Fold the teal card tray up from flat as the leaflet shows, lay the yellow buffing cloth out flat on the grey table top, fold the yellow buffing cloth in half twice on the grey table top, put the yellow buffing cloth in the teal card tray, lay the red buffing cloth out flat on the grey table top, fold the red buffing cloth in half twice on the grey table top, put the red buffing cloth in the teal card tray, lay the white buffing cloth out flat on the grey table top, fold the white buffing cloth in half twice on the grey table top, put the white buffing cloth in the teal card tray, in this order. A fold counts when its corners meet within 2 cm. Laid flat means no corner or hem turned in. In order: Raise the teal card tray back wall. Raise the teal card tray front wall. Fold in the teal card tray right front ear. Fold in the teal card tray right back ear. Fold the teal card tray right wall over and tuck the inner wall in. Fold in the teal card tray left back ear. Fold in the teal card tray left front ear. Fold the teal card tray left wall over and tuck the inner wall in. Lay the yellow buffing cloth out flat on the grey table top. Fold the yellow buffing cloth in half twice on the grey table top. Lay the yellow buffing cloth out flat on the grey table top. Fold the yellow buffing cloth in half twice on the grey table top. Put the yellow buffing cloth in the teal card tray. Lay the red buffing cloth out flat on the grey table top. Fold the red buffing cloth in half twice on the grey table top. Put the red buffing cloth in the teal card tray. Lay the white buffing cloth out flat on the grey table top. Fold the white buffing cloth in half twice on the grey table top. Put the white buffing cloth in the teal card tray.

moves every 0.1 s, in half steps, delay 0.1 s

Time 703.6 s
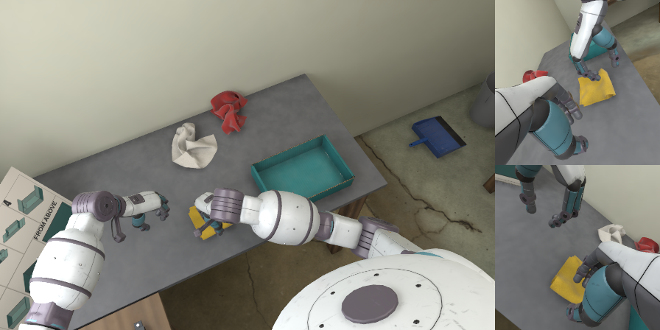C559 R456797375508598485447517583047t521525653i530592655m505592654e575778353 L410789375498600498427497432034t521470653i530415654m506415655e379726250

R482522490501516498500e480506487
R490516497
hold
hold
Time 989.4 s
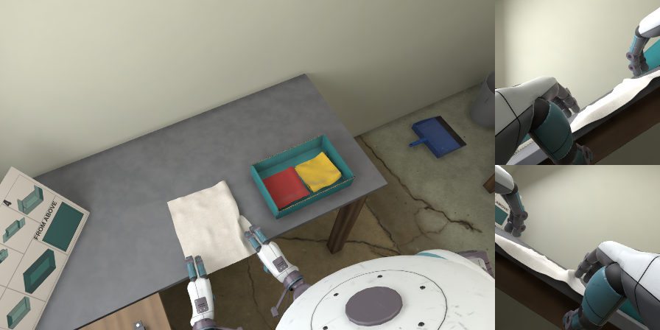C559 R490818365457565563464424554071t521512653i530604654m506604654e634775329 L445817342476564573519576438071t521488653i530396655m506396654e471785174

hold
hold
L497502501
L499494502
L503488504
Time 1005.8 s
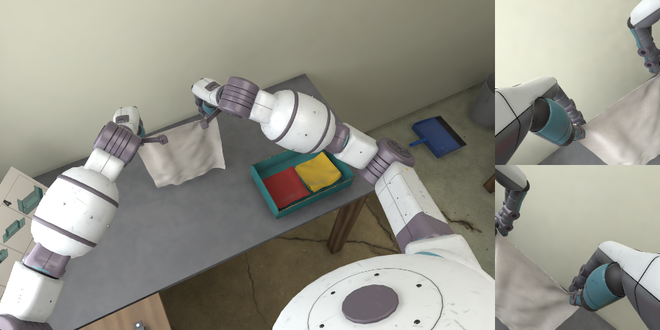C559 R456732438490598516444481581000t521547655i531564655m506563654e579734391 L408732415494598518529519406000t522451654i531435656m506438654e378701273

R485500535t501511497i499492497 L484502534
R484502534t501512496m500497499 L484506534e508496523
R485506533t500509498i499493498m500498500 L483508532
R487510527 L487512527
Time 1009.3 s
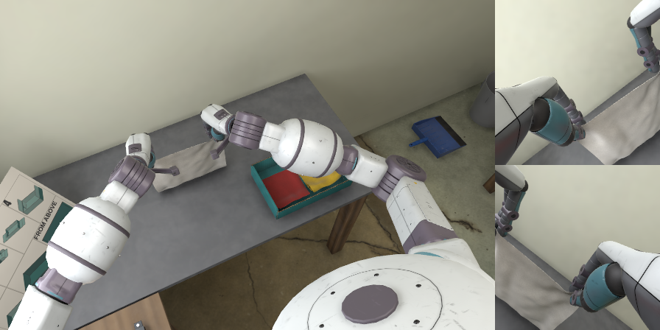C559 R460752431487597520445476580000t521547654i531564655m505563655e589745384 L412751408493597523528524407000t522451654i531435656m506438654e377711264

R512520477502500501500 L509522475502500501500
R516524470 L512526470
R516528466502498501500 L513528468
R515528467501500503500 L512530470503500499500
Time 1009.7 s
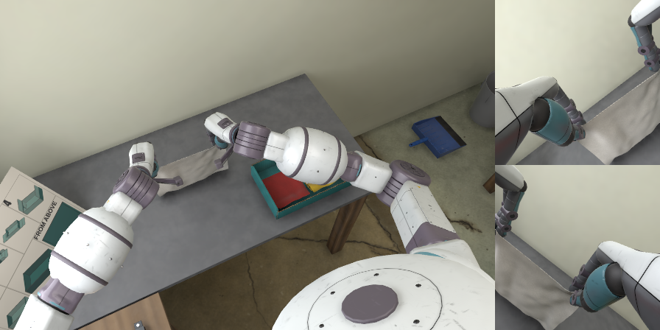C559 R462756425486597521445475580000t521547654i531564655m505563655e592748382 L414756402492597524528525407000t522451654i531435656m506438654e377714260

R516534470501500503500 L512534470
R514536469502500501500 L513538468502500501500e499512472
R514536469 L516536470502500501500
R516536470502500501500 L514536469502500501500
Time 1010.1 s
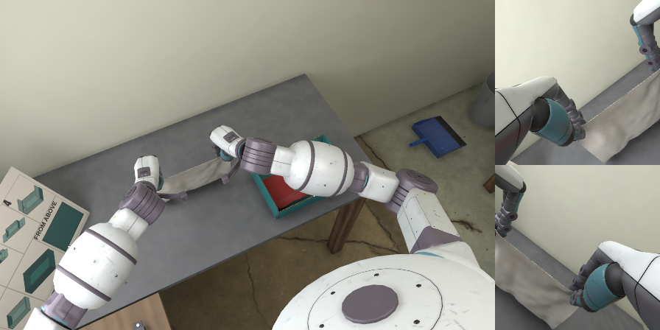C559 R465763419485596522445473579000t521547654i531564655m505563655e598752377 L417763396492596526528527408000t522451654i531435656m506438654e376718254

R518538471502500501500 L514538469502500501500
R516538470504500502500e528514481 L514534471
R515536467 L515536472503500499500
R514536469502500501500 L518538471503500499500
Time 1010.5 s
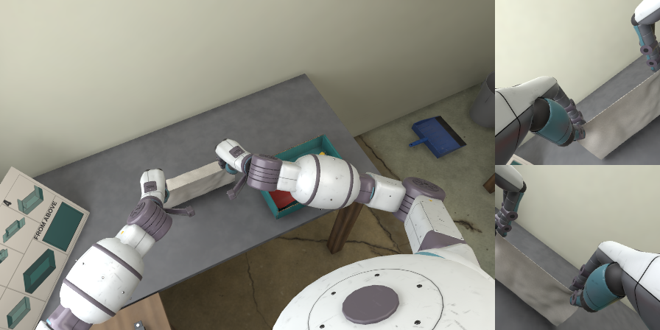C559 R469771412484596524445471579000t521547654i531564655m505563655e604756373 L420771390491596527528528408000t522451654i531435656m506438654e377721249

R514536469502500501500 L516538470504500502500
R514534471502500501500 L514536469
R514534471502500501500 L514536471502500501500e502512476
R514532469504500502500 L513534473503500499500
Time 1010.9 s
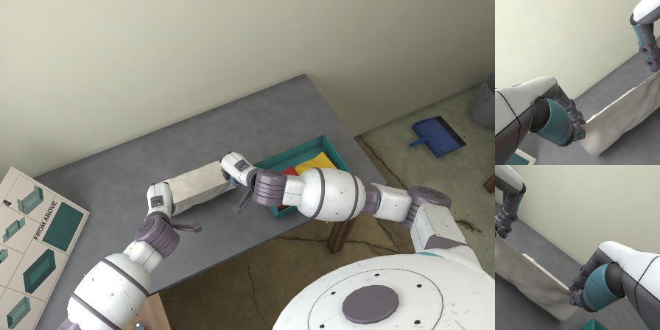C559 R472778406483595525446470578000t521547654i531564655m505563655e608760368 L423778383491595529528531409000t522451654i531435656m506439654e378726243

R516532470 L514534471503500499500
R515534472502500501500 L514534471504500502500
R513532473504500502500e521510482 L514532471
R513532473 L515532472502500501500
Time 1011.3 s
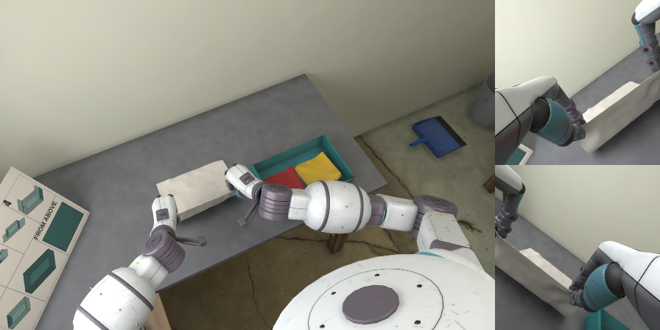C559 R475785400482595527446467578000t521547654i531564655m505563655e613763363 L426785378490594532527533410000t522451654i531435656m506438654e379729238

R514530471504500502500 L515530472504500500500
R514532471 L515532472
R514534469502500501500 L514532471504500502500
R515532472503500504500 L514532471e505510478
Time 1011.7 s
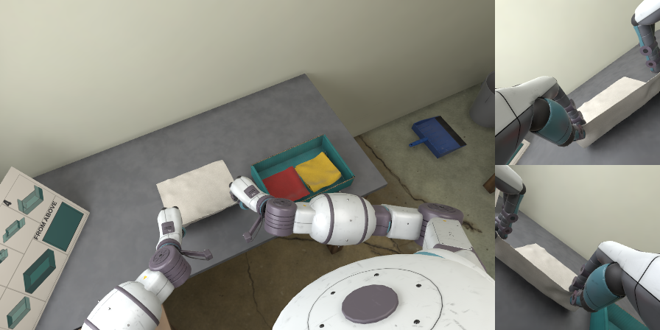C559 R477791394480594529447465577000t521547654i531564655m505563655e617765358 L429792372490594534527535410000t522451654i531435656m506439654e380734232

R515534472 L514534471502500501500
R513530473504500502500 L513530473504500502500
R511528476 L511530476504500500500
R510524478504500502500 L509524480504500500500
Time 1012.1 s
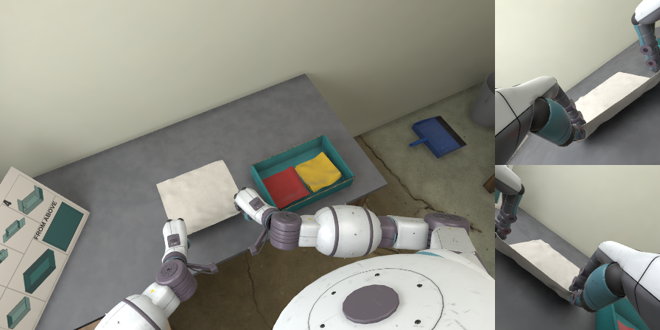C559 R480798388479593531447463576000t521547654i531564655m505563655e622768352 L432799366489593536527537411000t522451654i531435656m506439654e382736228

R508522481504500502500 L510522482504500502500
R510522482504500502500e515504485 L512522482504500502500
R510520482504500502500 L512522482504500502500
R510522482503500504500 L509522480504500500500
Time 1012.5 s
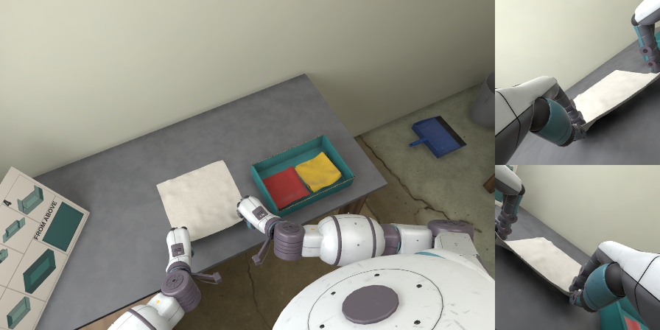C559 R482803384477591533448460575000t521547654i531564655m505563655e625770348 L434804361488591539527540412000t522451654i531435656m506439654e384740222

R509524480503500504500 L508520481504500500500
R508524481504500502500 L508520481504500502500e505506487
R506520485504500502500 L508516486504500502500
R505514491 L504514489
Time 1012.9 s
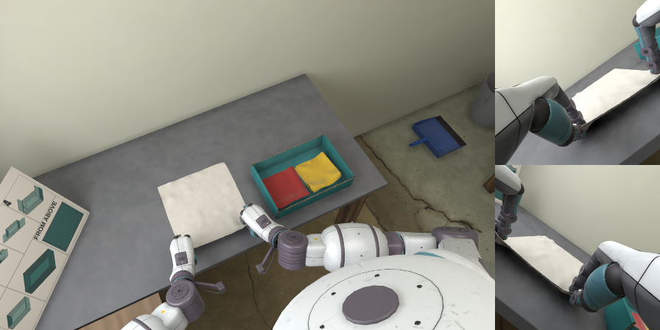C559 R484807380476590535448457574000t521547654i531564655m505563655e627771344 L435807358487590541526543414000t522451654i531435656m506439654e385742220

R505508496
hold
hold
hold
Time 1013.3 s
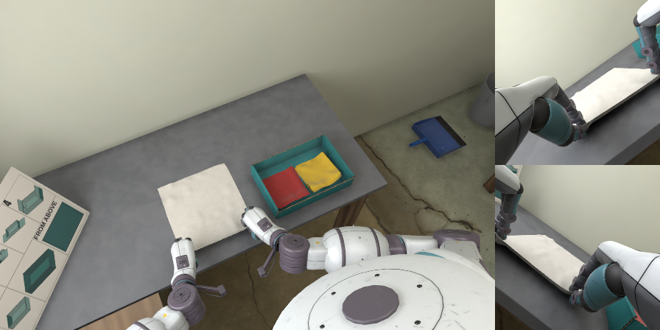C559 R484808380475590536449457574000t521547654i531564655m505563655e628771342 L436809357487590542526543414000t522451654i531435656m506439654e386742219

hold
hold
hold
hold
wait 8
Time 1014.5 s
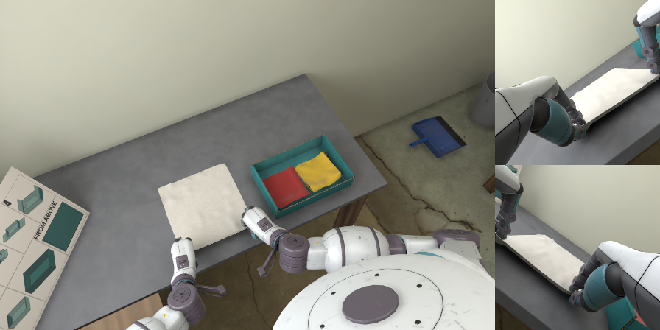C559 R484808380475590536449457574000t521547654i531564655m505563655e628771342 L436809357487590542526543414000t522451654i531435656m506439654e386742219

hold
hold
hold
hold
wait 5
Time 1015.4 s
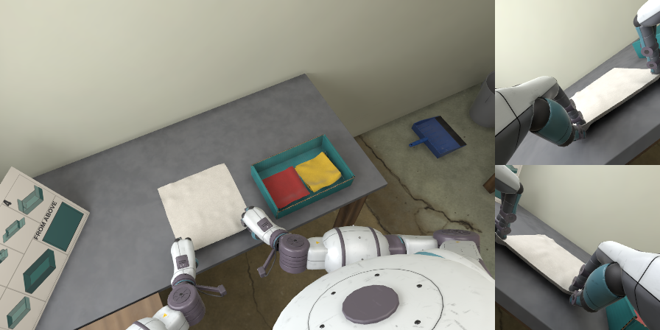C559 R484808380475590536449457574000t521547654i531564655m505563655e628771342 L436809357487590542526543414000t522451654i531435656m506439654e386742219

hold
hold
hold
hold
R497502501502500501500t501509498i499494498 Lt500488496i498510497m500501499
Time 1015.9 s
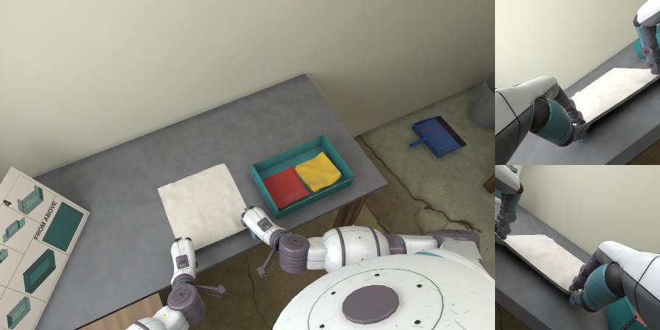C559 R484808380475590536449457574000t521547654i531564655m505563655e628771342 L436809357487590542526543414000t522451654i531435656m506439654e386742219

R496502503t501508498i499496498m501499499 L502502501t500491497i498507497m500500499
R496502503t501502499i499505501m500504500 Lt500498498i499496500m500495500
Rt501497499i500507500m500509500 Lt500503499i500496499m500490501
Rt500493499i500514501m500511500 Lt500505499i500487500m500488501
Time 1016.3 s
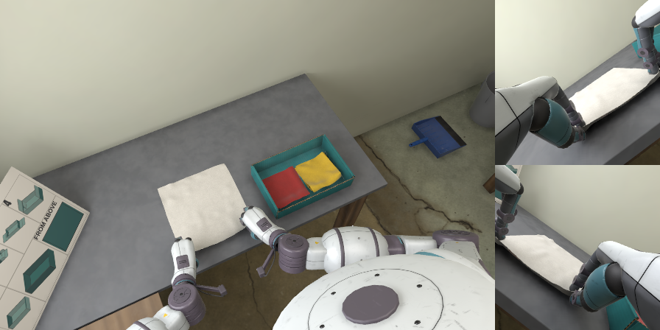C559 R484809380475590536449456574000t521548654i530567656m506566655e628772342 L436809357487590541526543414000t521454654i530436655m506435654e386743219

Ri500511500 Lt500507499i500487499m500491500
Rt500496500i500502499m500503500 Lt500504500i500492500m500497500
Lt500501500i500499500
Li500502500
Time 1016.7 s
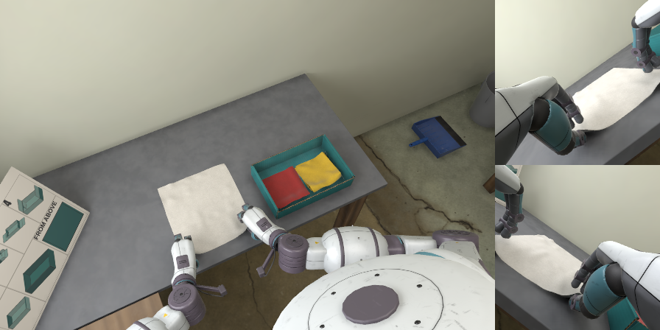C559 R484809380475590536449456574014t521541653i530576655m506575655e628772342 L436809357487590542526543414014t521459653i530424655m506425655e386743219

Rt500499500i500500499m500501500 Lt500502500i500499500m500498500
Rt500497500i500503500m500503500 Li500498500m500497500
hold
hold
Lt500502500i500498500m500498500
